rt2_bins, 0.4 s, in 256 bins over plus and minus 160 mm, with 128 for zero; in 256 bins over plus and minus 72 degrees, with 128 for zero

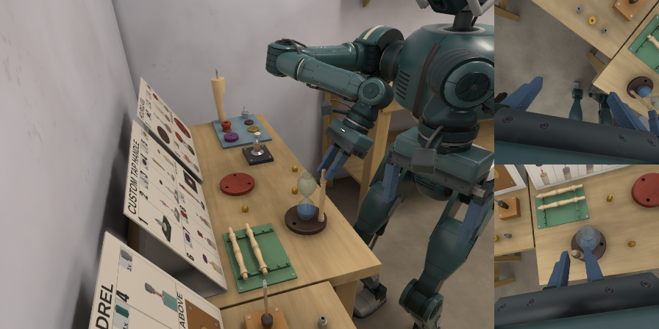R 437 -38 986, 51 -16 -85, -32 -95 -1, 24. L 519 237 1080, 1 0 -100, 0 -100 0, 110. Base. Camera 946 418 1423, -46 -72 -52, -82 57 -7

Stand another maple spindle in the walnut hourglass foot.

0 129 127 143 132 128 125 198 128 128 128 128 128 128 0 128 128 128
